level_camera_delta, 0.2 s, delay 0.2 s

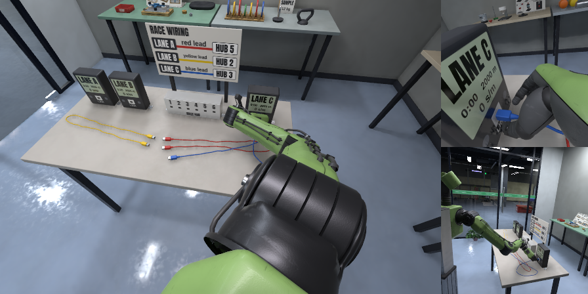R 183 614 649, 15 72 68, 98 1 -22, 20, tips 15 23 124, 15 72 126, 7 43 73, -10 40 66. Base. Head -54 52. Camera 675, 0 78 62, 100 0 0

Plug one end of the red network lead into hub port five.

R497480471497486488499t500500500i500500500m500500500r500500500 B500500500
